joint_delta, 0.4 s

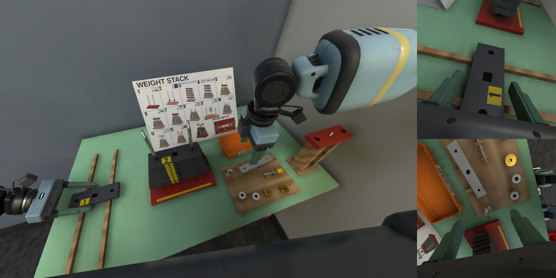R joints 145 39 -113 118 105 -76 -18, 439 -160 183, 0 0 -100, -100 -3 0, 74. L joints 65 83 -68 94 -29 56 -107, 417 378 28, 17 -83 -53, -98 -20 0, 74. Torso joints 378. Base. Head -7 49. Camera 202 -9 518, 66 -8 -75, -12 -99 0

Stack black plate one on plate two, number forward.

L500500500500500500500460
